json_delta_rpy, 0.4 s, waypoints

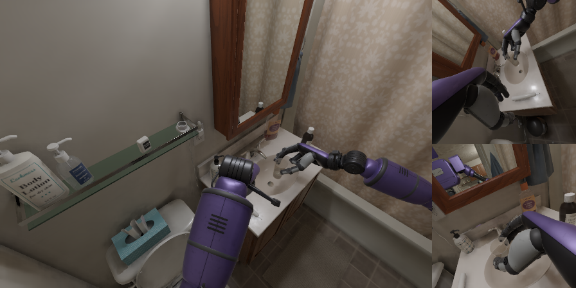R 801 -456 151, 46 68 -57, 81 -58 -5, 57, tips 26 37 218, 42 119 220, 11 120 219, -17 75 98, -39 74 89. L 788 -105 252, 6 13 -99, -41 91 9, 54, tips 27 -40 217, 41 -119 219, 11 -120 219, -17 -70 115, -37 -68 103. Camera 510 261 1003, 55 -46 -70, -66 -75 -2

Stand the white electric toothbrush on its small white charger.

{"right": {"position": {"x": 2.5, "y": -19.0, "z": -0.1}, "rotation": {"roll": -0.3, "pitch": 0.7, "yaw": 0.0}, "grip": 0.25, "thumb": {"thumb_x": 1.6, "thumb_y": 16.4, "thumb_z": -2.5}, "index": {"index_x": -1.2, "index_y": -10.0, "index_z": -2.1}, "middle": {"middle_x": -0.3, "middle_y": -7.1, "middle_z": -2.0}, "ring": {"ring_x": -0.3, "ring_y": 0.5, "ring_z": -0.4}, "little": {"little_x": 0.9, "little_y": -0.1, "little_z": 0.0}}, "left": {"position": {"x": -0.2, "y": -53.7, "z": -87.0}, "rotation": {"roll": -2.7, "pitch": -4.0, "yaw": -16.5}, "grip": 0.31, "thumb": {"thumb_x": 0.1, "thumb_y": -2.7, "thumb_z": 0.4}, "index": {"index_x": 0.7, "index_y": -2.0, "index_z": 0.7}, "middle": {"middle_x": 0.0, "middle_y": -0.8, "middle_z": 0.3}, "ring": {"ring_x": -0.4, "ring_y": -0.1, "ring_z": 0.9}, "little": {"little_x": 0.3, "little_y": -0.3, "little_z": 1.0}}}
